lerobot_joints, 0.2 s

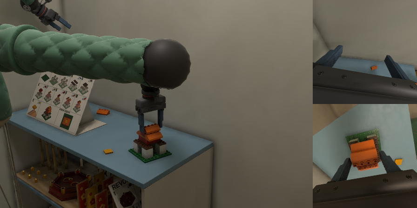R joints 93 74 -112 125 -101 74 -24, 579 -394 120, 0 0 -100, -98 22 0, 74. L joints 152 -14 146 130 114 52 66, 705 380 440, 75 -18 -64, -8 -98 18, 110. Torso joints 693. Base. Camera -312 -1281 643, 68 66 -32, 69 -72 -1
{"right_j1.pos": 92.5, "right_j2.pos": 73.7, "right_j3.pos": -111.5, "right_j4.pos": 125.5, "right_j5.pos": -101.1, "right_j6.pos": 74.0, "right_j7.pos": -24.3, "right_grip.pos": 67, "left_j1.pos": 151.9, "left_j2.pos": -14.1, "left_j3.pos": 146.3, "left_j4.pos": 129.7, "left_j5.pos": 113.8, "left_j6.pos": 51.9, "left_j7.pos": 66.5, "left_grip.pos": 100, "t1.pos": 693.2, "forward.pos": 0.0, "left.pos": 0.0, "turn_left.pos": 0.0}

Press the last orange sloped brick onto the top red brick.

{"right_j1.pos": 93.5, "right_j2.pos": 73.6, "right_j3.pos": -110.3, "right_j4.pos": 126.0, "right_j5.pos": -99.7, "right_j6.pos": 75.6, "right_j7.pos": -24.2, "right_grip.pos": 67, "left_j1.pos": 151.8, "left_j2.pos": -14.1, "left_j3.pos": 146.3, "left_j4.pos": 129.7, "left_j5.pos": 113.8, "left_j6.pos": 51.9, "left_j7.pos": 66.5, "left_grip.pos": 100, "t1.pos": 693.2, "forward.pos": -0.1, "left.pos": 0.0, "turn_left.pos": 0.0}
